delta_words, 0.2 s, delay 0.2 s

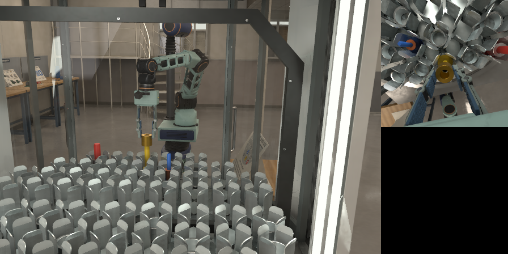R -182 361 1380, -1 100 -8, -100 -1 4, 45. Base. Camera 779, 0 23 97, 100 -2 0

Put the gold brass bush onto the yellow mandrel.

R down 21 tipaway 0 close 9 B500500500
